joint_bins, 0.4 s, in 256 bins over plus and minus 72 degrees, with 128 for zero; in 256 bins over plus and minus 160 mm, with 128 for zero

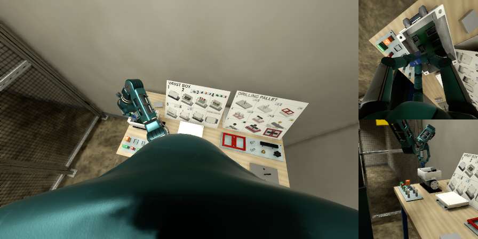R joints -28 30 88 41 -105 117, 453 281 198, 0 0 -100, 29 -96 0, 13, tips 0 -16 152, 11 7 151, -13 7 152. Torso joints 826. Base. Camera 93 1 853, 45 1 -89, 1 -100 0

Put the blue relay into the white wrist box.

132 143 89 126 144 110 0 128 128 128 128 128 128 128 128 128 128 128 128 128
